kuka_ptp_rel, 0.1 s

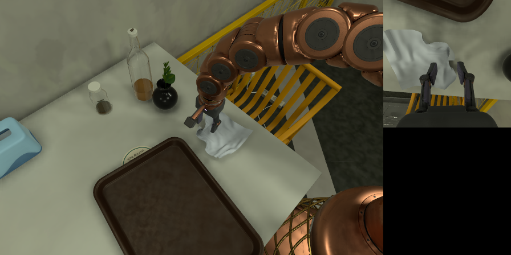R joints -29 14 18 20 -32 19 -79, 601 100 38, 0 0 -100, 99 17 0, 45. Torso joints 505. Camera 349 450 718, 35 -38 -86, -70 -71 4

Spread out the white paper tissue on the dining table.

PTP_REL {A1 0.38, A2 -0.49, A3 -0.02, A4 -0.10, A5 -0.10, A6 0.60, A7 -0.50}
GRIP(46.3)
